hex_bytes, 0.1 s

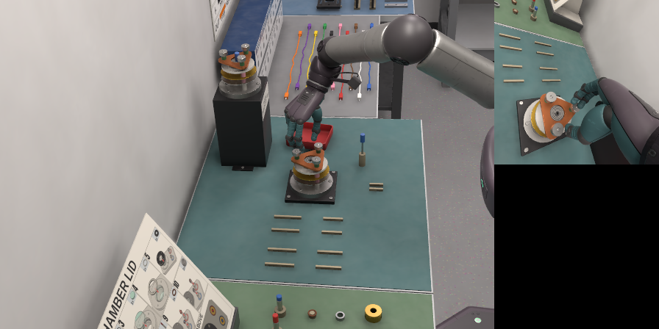R 67 1034 1470, 0 100 0, -77 0 -64, 36, tips 15 21 124, 24 72 126, 6 72 125, -10 40 66, -22 39 59. Base. Camera 1180, -5 60 80, 100 8 0

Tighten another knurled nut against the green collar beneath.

7EA8367FD8037FF7169EB800800800800800800800800800800800800800800800800800800
